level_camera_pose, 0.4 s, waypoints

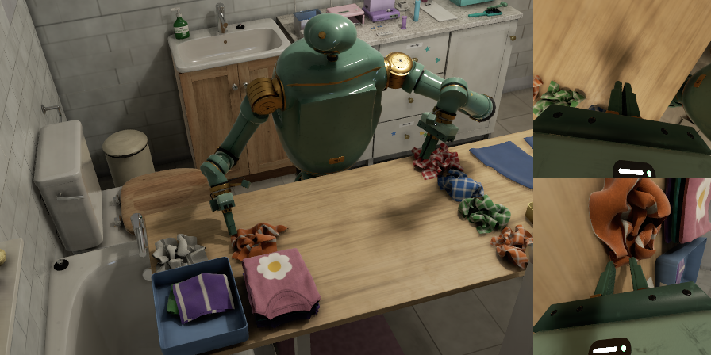R -197 1215 1286, 23 76 -61, 26 -65 -71, 26. L 420 1033 1391, -34 92 -18, -55 -5 83, 4. Base. Camera 1243, -4 62 79, 100 7 0
R451804571523576439526435429026 L605758598466592482445495583004 B500500500

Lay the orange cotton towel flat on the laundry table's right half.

R453804571524572434524430433026 L605758598466592482445495583007
